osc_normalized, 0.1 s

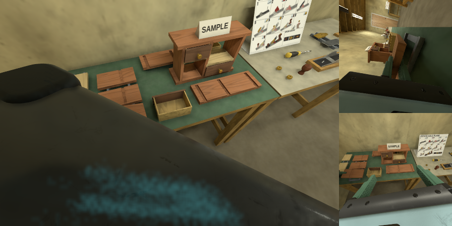R 377 -187 490, 67 56 -50, 72 -66 22, 110. L 218 392 67, 72 -67 -16, -11 12 -99, 16. Base. Head 28 58. Camera 124 33 535, 47 25 -85, 47 -88 0

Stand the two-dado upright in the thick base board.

[0.000, 0.000, 0.000, 0.000, 0.000, 0.000, -1.00, -0.007, 0.006, 0.051, 0.000, 0.000, 0.000, 0.99, 0.000, 0.000, 0.000, 0.000, 0.000]
